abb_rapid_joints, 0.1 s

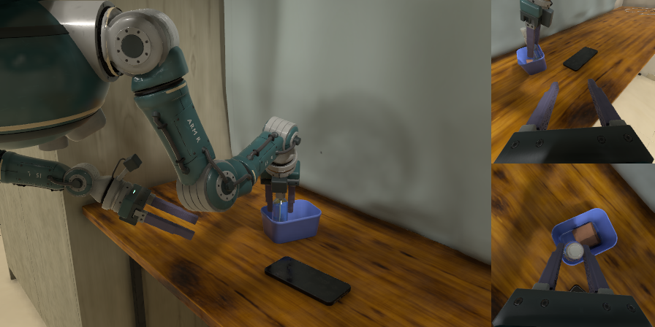R joints 1 16 30 96 27 -80 154, 345 -387 85, 47 0 -88, -1 -100 0, 35. L joints 29 7 -89 83 -141 15 -11, 195 -210 104, 8 -90 -44, -100 -9 0, 56. Torso joints 580. Camera -649 -414 546, 94 10 -34, 10 -99 0
T_ROB_R: MoveAbsJ [0.9,16.4,30.0,96.1,26.7,-80.0,153.5], vmax, fine, tool0;
T_ROB_R: g_MoveTo 34.9;
T_ROB_L: MoveAbsJ [28.6,7.1,-88.7,83.4,-140.7,14.7,-10.9], vmax, fine, tool0;
T_ROB_L: g_MoveTo 56.0;
Set_torso [579.9];

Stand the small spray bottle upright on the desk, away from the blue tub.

T_ROB_R: MoveAbsJ [1.0,16.6,30.1,97.0,26.7,-80.9,153.8], vmax, fine, tool0;
T_ROB_R: g_MoveTo 24.9;
T_ROB_L: MoveAbsJ [28.6,7.0,-88.8,83.4,-140.7,14.7,-10.9], vmax, fine, tool0;
